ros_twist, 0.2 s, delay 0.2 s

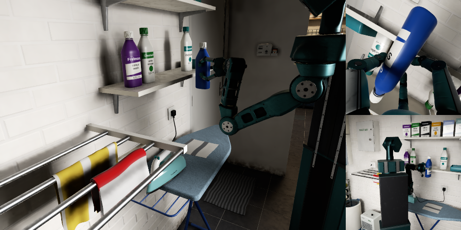R 302 -448 1383, 50 -85 -16, 86 51 1, 51, tips 0 -49 153, 23 13 150, -23 13 150. Camera 736 624 1533, -23 -92 -33, -97 25 -4

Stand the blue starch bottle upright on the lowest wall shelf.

twist: {linear: {x: 0.095, y: 0.002, z: 0.206}, angular: {x: 0.00, y: 0.00, z: 0.00}}
gripper: {position: 0.036}
thumb: {thumb_x: 0.000, thumb_y: 0.000, thumb_z: 0.000}
index: {index_x: 0.005, index_y: -0.002, index_z: 0.000}
middle: {middle_x: -0.005, middle_y: 0.000, middle_z: 0.000}
